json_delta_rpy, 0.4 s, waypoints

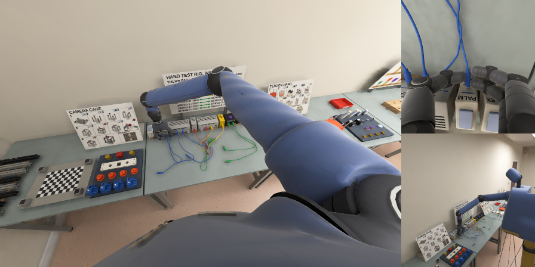R 789 121 39, 1 -7 -100, 3 100 -7, 9, tips 0 -16 159, 15 15 160, -15 15 160. Base. Head -12 52. Camera 133 -18 877, 60 -13 -79, -21 -98 0

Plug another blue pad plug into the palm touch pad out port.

{"arm": {"position": {"x": -3.4, "y": 0.4, "z": 0.0}, "grip": 0.08, "thumb": {"thumb_x": 0.0, "thumb_y": -2.0, "thumb_z": -0.3}, "index": {"index_x": 0.0, "index_y": 1.9, "index_z": 0.1}, "middle": {"middle_x": 0.0, "middle_y": 2.4, "middle_z": 0.0}}, "base": {"forward": 0.0, "left": 0.1, "turn_left": 0.0}}
